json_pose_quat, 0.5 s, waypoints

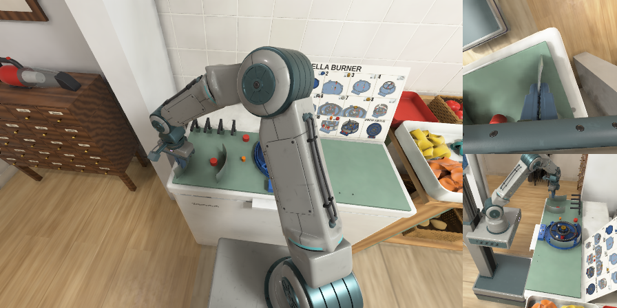R 402 396 58, 1 0 -100, 30 95 0, 2. Base. Camera -2 160 661, 62 8 -78, 13 -99 0
{"arm": {"position": [0.402, 0.396, 0.058], "rotation": [0.002, 0.151, 0.989, 0.001], "gripper": 0.002}, "base": [0.000, 0.000, 0.000]}

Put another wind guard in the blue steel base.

{"arm": {"position": [0.402, 0.343, 0.137], "rotation": [0.003, 0.262, 0.965, 0.001], "gripper": 0.000}}
